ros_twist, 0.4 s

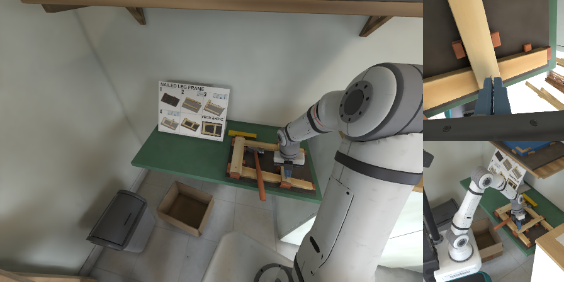R 484 65 893, 0 -31 -95, 14 -94 31, 2. Base. Head 29 47. Camera -8 189 1508, 60 33 -73, 49 -87 0

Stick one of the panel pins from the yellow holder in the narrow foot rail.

twist: {linear: {x: 0.002, y: -0.006, z: 0.001}, angular: {x: -0.27, y: -0.03, z: 0.01}}
gripper: {position: 0.000}
cmd_vel: {linear: {x: 0.000, y: 0.000}, angular: {z: 0.000}}
head: {pan: 0.00, tilt: 0.00}
